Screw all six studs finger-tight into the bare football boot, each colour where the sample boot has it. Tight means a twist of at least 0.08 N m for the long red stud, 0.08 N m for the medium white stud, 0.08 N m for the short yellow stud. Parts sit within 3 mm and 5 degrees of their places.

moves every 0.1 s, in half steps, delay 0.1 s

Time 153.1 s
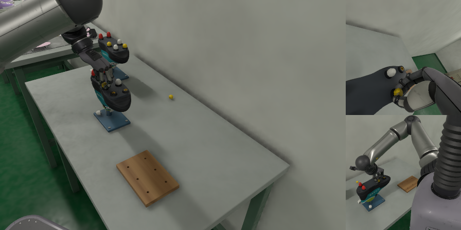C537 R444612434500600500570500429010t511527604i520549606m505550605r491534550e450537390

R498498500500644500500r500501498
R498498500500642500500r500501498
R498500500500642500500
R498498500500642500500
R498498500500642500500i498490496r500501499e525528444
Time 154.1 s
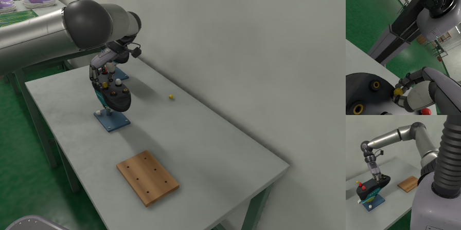C537 R444612435500600500401500488010t511528604i520550606m505550605r491536547e457548368

R496498499500642500500
R494500501500642500500t505516494e477660372
R496500503502642500500
R498498502502628500500t504510497i499495498m500495498
R498498502502592498500t500502500i500499500m501500500
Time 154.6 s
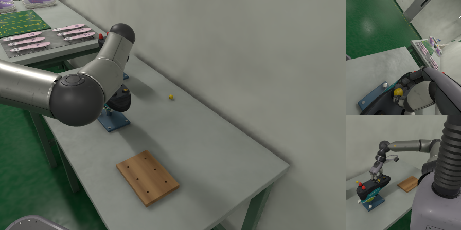C537 R445612435499600500444500583010t511528604i520549605m505550605r491536547e452577343

R498498500502532498500t499499500i500502500m500502500
R498500500500456498500t500499500i500503500m500504500
R498500500500398498500t500498499i500504500m499505500
R500500502500366498500t501495500i500508500m500507500r500499501
R502498502500358500500t501495500m500504500r500499504
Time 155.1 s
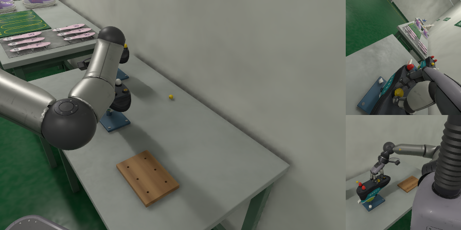C537 R444612435500600500435500576017t510525604i521553606m504555605r491536547e455569348

R501496504500358502500t502497501i499504500r500499504
R497496505502358502500r500499505
R495496505502356502500m501500500r500499505
R494498503500356502500
R496498503500356502500
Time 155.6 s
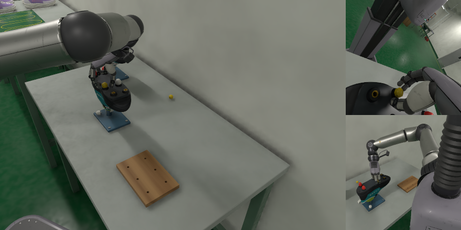C537 R444612435500600500403500476025t512521605i520559606m505558605r491534554e456545377

R496498501500356500500
R496498501500356500500
R496498499500358500500
R498500500500358500500
R498498500500358500500
